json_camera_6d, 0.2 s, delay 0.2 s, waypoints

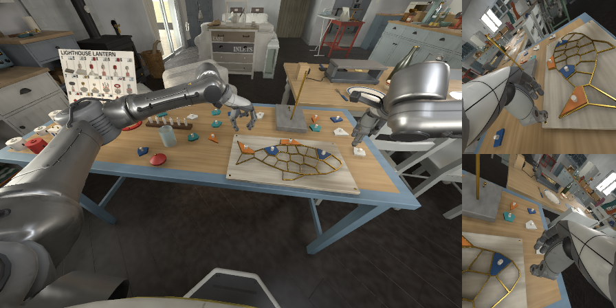R 422 -54 518, 0 70 71, 63 -55 54, 35, tips 14 25 134, 26 76 135, 7 77 135, -11 44 71. L 50 -111 636, 6 68 73, -96 24 -14, 35, tips 14 -25 134, 26 -76 135, 6 -77 135, -11 -44 71. Base. Head 7 45. Camera 441, 0 -70 -71
{"right": {"position": [0.422, -0.054, 0.518], "rotation": [-0.774, -0.451, 0.444, 0.633, -0.551, 0.544], "gripper": 0.035, "thumb": [0.014, 0.025, 0.134], "index": [0.026, 0.076, 0.135], "middle": [0.007, 0.077, 0.135], "ring": [-0.011, 0.044, 0.071]}, "left": {"position": [0.050, -0.111, 0.636], "rotation": [0.275, 0.689, -0.671, -0.959, 0.242, -0.145], "gripper": 0.035, "thumb": [0.014, -0.025, 0.134], "index": [0.026, -0.076, 0.135], "middle": [0.006, -0.077, 0.135], "ring": [-0.011, -0.044, 0.071]}, "base": [0.000, 0.000, 0.000], "head": [0.126, 0.792]}

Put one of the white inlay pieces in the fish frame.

{"right": {"position": [0.423, -0.054, 0.518], "rotation": [-0.774, -0.451, 0.445, 0.633, -0.552, 0.543], "gripper": 0.036, "thumb": [0.014, 0.025, 0.134], "index": [0.026, 0.077, 0.135], "middle": [0.007, 0.077, 0.135], "ring": [-0.010, 0.043, 0.071]}, "left": {"position": [-0.051, -0.118, 0.650], "rotation": [0.669, 0.533, -0.518, -0.742, 0.526, -0.416], "gripper": 0.036, "thumb": [0.014, -0.025, 0.134], "index": [0.025, -0.075, 0.135], "middle": [0.006, -0.077, 0.135], "ring": [-0.011, -0.044, 0.070]}, "base": [0.000, -0.001, 0.000], "head": [0.126, 0.792]}
